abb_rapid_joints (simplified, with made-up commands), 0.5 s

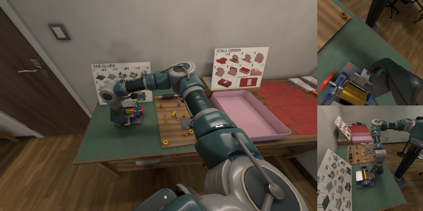R joints 91 26 -106 86 95 -75 -96, 565 -61 89, 50 -23 -83, -75 36 -55, 26, tips 15 26 125, 23 67 125, 6 67 125, -10 40 66, -22 39 59. Torso joints 696. Base. Head -30 47. Camera 123 -43 617, 59 -34 -73, -50 -86 0
MoveAbsJ [90.7,25.6,-105.7,85.5,95.3,-74.5,-96.5], v10, fine, tool0;
g_MoveTo 25.7;
Set_thumb [15.0,26.4,124.6];
Set_index [23.4,67.3,125.5];
Set_middle [6.3,66.8,125.4];
Set_ring [-10.1,40.0,66.0];
Set_little [-21.6,38.5,59.3];
Set_torso [695.8];
Set_base [0.0,0.0,0.0];
Set_head [-30.2,47.0];

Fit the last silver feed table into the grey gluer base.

MoveAbsJ [88.5,24.5,-105.8,81.2,94.9,-73.8,-99.5], v50, fine, tool0;
g_MoveTo 25.8;
Set_index [23.4,67.4,125.5];
Set_middle [6.2,66.9,125.3];
Set_ring [-10.0,40.1,65.9];
Set_little [-21.4,38.5,59.3];
